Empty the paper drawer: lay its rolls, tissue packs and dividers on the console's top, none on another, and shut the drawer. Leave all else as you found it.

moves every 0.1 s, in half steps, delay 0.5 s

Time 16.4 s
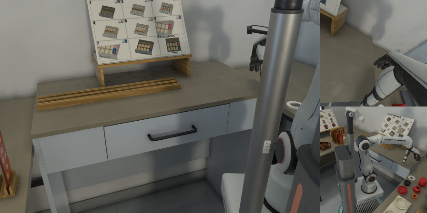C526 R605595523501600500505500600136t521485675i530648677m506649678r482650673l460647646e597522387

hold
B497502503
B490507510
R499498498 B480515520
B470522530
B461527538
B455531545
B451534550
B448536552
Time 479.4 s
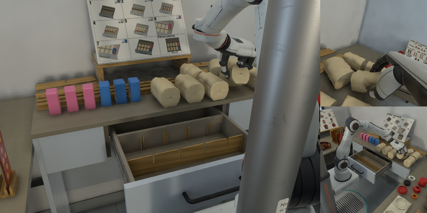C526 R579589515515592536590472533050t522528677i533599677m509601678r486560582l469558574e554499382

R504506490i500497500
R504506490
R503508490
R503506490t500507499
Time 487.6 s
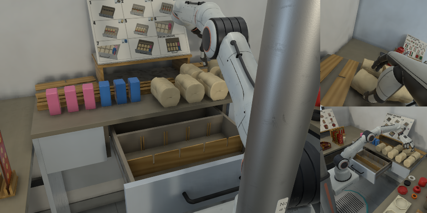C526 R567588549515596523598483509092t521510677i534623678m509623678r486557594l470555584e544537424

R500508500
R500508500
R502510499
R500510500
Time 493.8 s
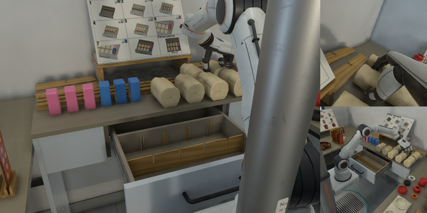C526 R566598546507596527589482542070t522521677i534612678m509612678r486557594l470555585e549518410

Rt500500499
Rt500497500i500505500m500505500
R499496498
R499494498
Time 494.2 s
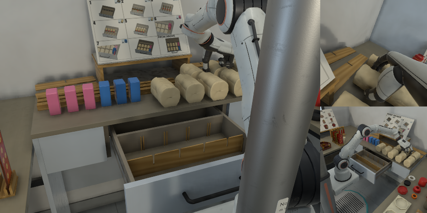C526 R566598546506596527589482542074t522518677i534614678m509614678r486557594l470555585e549518410

R499492498
R499488498
R499486498
R499484498
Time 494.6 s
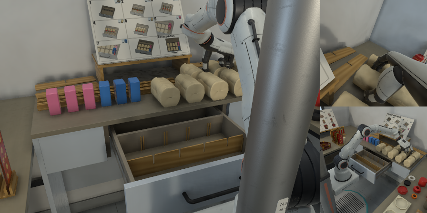C526 R566598546507596527589482542082t521514676i534618678m509618678r486557594l470555585e549518410

R497484497
R497482497
R497484497
R500478494
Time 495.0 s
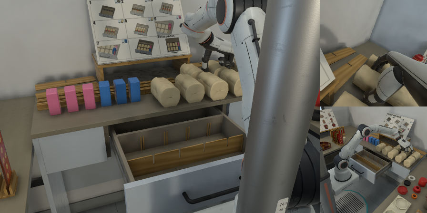C526 R566597546507596527589482542088t521511677i534621678m509621678r486557594l470555585e549518410

R500468489
R502458484
R503458481
R503460481
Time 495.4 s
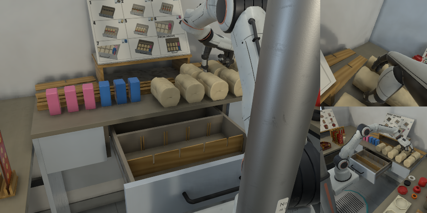C526 R565593546506596527589482542088t521511677i534621678m509621678r486557594l470555585e549517409

R504458483
R502470488
R502484495
hold
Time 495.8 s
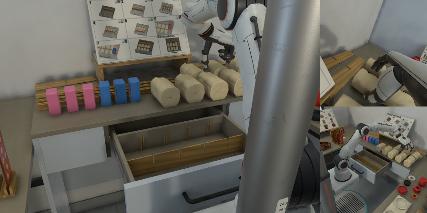C526 R565587544506596528589482542088t521511677i534621678m509621678r486557594l470555585e549515407

hold
hold
B495500500
B483500500
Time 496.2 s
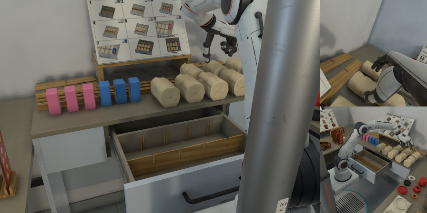C526 R566579541506596528589482542088t521511677i534621678m509621678r486557594l470555585e550511403

B468500499
R502494493 B455500499
B447500499
B445501500
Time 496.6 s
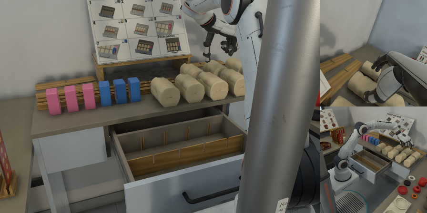C526 R566579541507596527589482542088t521511677i534621678m509621678r486557594l470555585e550511403

B450501500
B459500499
B472500499
B487500500
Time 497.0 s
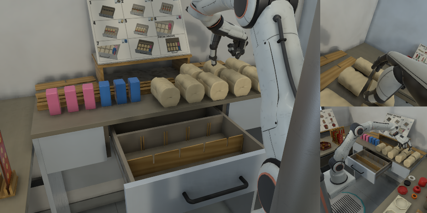C526 R571579526507596527589482542088t521511677i534621678m509621678r486557594l470555585e554511391

hold
hold
hold
hold
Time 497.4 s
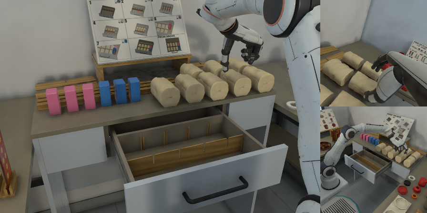C526 R579579507507596528589482542088t521511677i534621678m509621678r486557594l470555585e562511371

hold
hold
hold
R496498491498496501500t500505500i500495500m500495500
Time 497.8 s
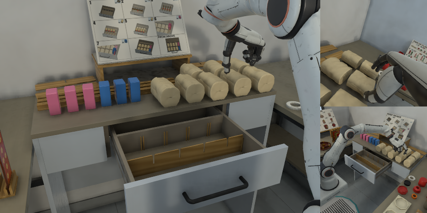C526 R579579506507596527589482542088t521511677i534621678m509621678r486557594l470555585e563512368

R491498482496492500500t500511500i500490500m500489500
R483496468493486498500t500512500i500488500m500488500
R473496455490478497500t500511500i500488500m500488500
R468494442486472497500t500510500i500495500m500495500
R464496437484470498500t500502500i500494500m500495500
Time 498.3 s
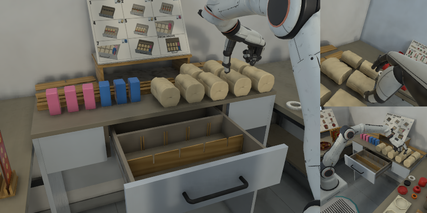C526 R579579505507596527589482542088t521511677i534621678m509621678r486557594l470555585e563511367

R461496434482468498500t500503500m500497500
R458496433482468498500t500502499
R460500436484468498500t501514498i499494499m500494498r500500497l500501497
R461504440485468500500t500503500i500497500m500497500r500500501l500501500
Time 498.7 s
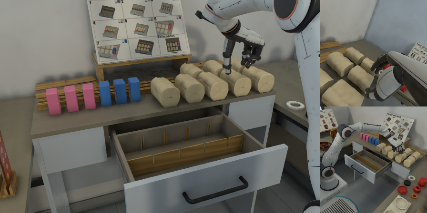C526 R575579499505597523584483552062t521524677i534608678m509608678r486557594l470555585e563507361

R463508446487468501500t500505500i500493500m500493500r500500501l500500501
R465510449492468501500t499506501i500496500m500491501
R463516450496468500500i500495500m500495500
R464518452496468501500t500503500i500495500m500496500
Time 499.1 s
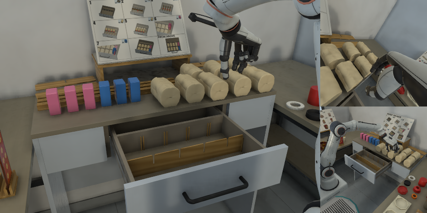C526 R566579484504599512568489572052t521529677i534602678m509603678r486557594l470555585e564500349

R463520450496468501500t500502499i500498499m500498499l501500499
R464518452497468503500t501512497i499495499m500492498r500500497l501500497
R462520453497468503500t500501500i500499500m500499500r500500499l501500500
R463518456497468503500t501507498i500495499m500497499r500500498l500500499
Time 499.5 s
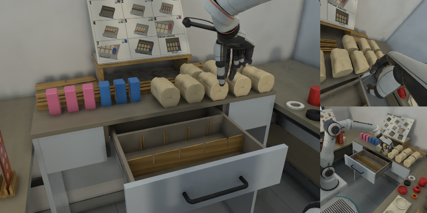C526 R558581472503600504548494588035t521538676i533595678m509594678r486557594l470556585e566496338

R463518455497468503500t500494502i501501501m500503502r500500502l500500502
R463518455497468503500m500502501l500500501
R461518455496468501500
R462520457496468501500m500501500
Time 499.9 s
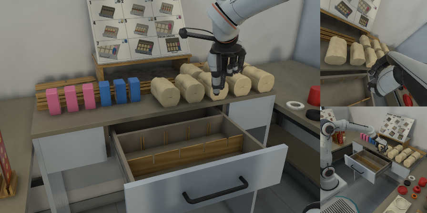C526 R549585461503600503525496597023t521545675i533590677m509589677r486557593l470556584e567494329

R462526457497470503500
R465530460497474503500
R470542462499478503500
R472552466499482503500
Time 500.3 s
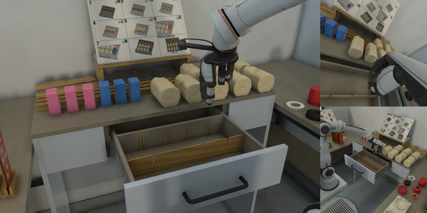C526 R540590452502600502500498600024t522544676i534589678m509589678r486557594l470555585e569493322

R474558474499486503500
R480558482499490503500
R486554486
R492548490499498503500
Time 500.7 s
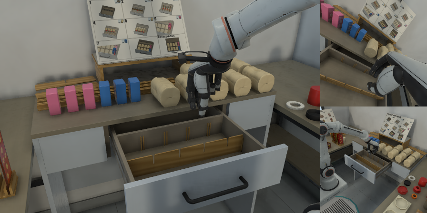C526 R532596442502600501478500597026t522543677i534590678m509590678r486557594l470556585e570493318

R497538497
R500530500
R500520500500500500500
R502512499
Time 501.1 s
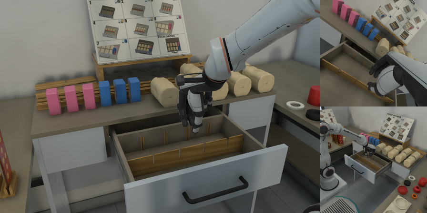C526 R526608437501600501466500594026t522543677i534590678m509590678r486557594l470556585e569493320

hold
hold
hold
hold
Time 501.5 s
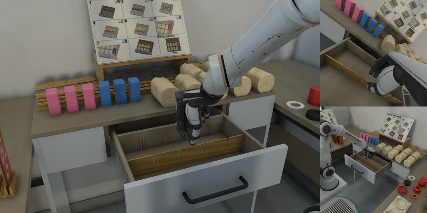C526 R525617436500600500465500594026t522543677i534590678m509590678r486557594l470556585e567494325

R502510499
R502522499
R502526499
R500524500t500502500i500499500
R500520500m500499500
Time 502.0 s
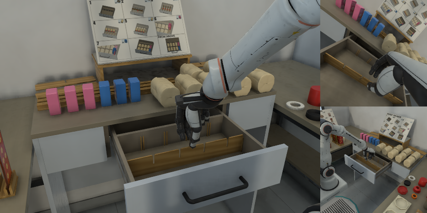C526 R525618436500600500465500594026t522543677i534590678m509590678r486557594l470556585e567494326

R500518500
R501516502
R503516501
R502516499
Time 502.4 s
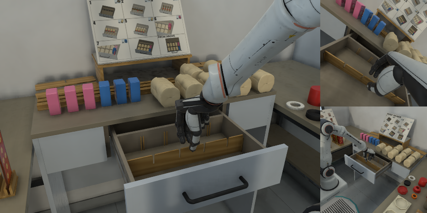C526 R525622436500600500465500594026t522543677i534590678m509590678r486557594l470556585e566494329

R500512500
R500506500
hold
hold
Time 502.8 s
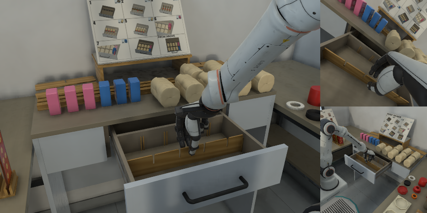C526 R525627436500600500465500594023t522544677i534589678m509589678r486557594l470556585e565495332

R500498496t500503500i500496500m500497500
R499498496502498499500t500505500i500494500m500495500
Rt499505500i500494500m500495500
R499498498t499505500i500494500m500495500
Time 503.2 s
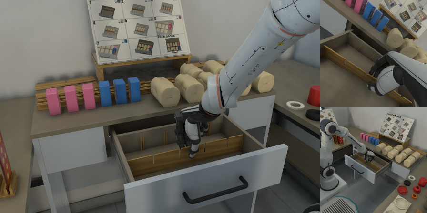C526 R525630436500600500465500594023t522544677i534589678m509589678r486557594l470556585e564495334

Rt500505500i500494500m500495500
Rt500505500i500494500m500495500
Rt500505500i500494500m500495500
Rt500505500i500495500m500495500
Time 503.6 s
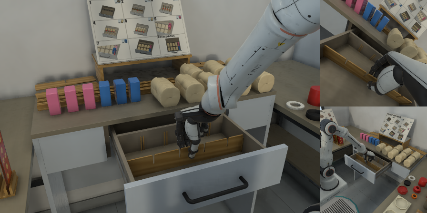C526 R525630436501600501465500594017t522547677i534586678m509586678r486557594l470556585e565495334

Rt500502499i499497499m500499500
Rt501512496i498493497m500496498r500500498l500500498
Rt502522492i497489495m499492495r500500496l500500496
R502494499t503528489i496485494m499489494r500500496l501500496
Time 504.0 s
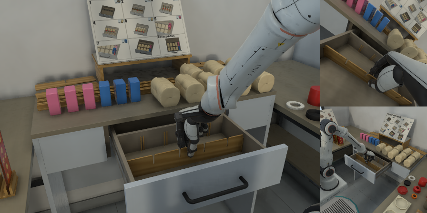C526 R525630436501600501465499594004t521553677i534578679m509580678r486557594l470556585e565495334

R504490499498502501500m499489494r500500496l501501496
R502486499t503527489i496485494m499488494r500500496l501501496
R502484499i496484494r500501496
R502478499r500501496l500501497
